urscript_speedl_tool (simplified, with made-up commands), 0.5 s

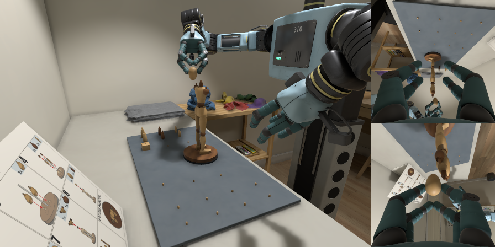R 23 47 686, 0 72 -69, 100 0 0, 23, tips 19 -19 131, 19 20 131, -19 6 127, -19 -7 127. L 177 160 406, -29 74 61, -91 0 -42, 41, tips 18 28 131, 19 -29 131, -19 -28 131, -19 28 131. Base. Camera 1165, -1 34 94, 100 2 0

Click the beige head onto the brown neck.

right: speedl(in_tool([-0.017, 0.023, 0.007, 0.00, 0.00, 0.00]), a=5)
right: rq_move(236)
right: set_thumb([0.000, 0.002, 0.000])
right: set_index([0.000, -0.002, -0.001])
right: set_middle([0.000, -0.002, 0.001])
right: set_ring([0.000, 0.002, 0.000])
left: speedl(in_tool([0.001, 0.000, 0.000, 0.00, 0.00, 0.00]), a=5)
left: rq_move(162)
left: set_thumb([0.000, 0.000, 0.000])
left: set_index([0.000, 0.000, 0.000])
left: set_middle([0.000, 0.000, 0.000])
left: set_ring([0.000, 0.000, 0.000])
set_base([0.000, 0.000, 0.000])
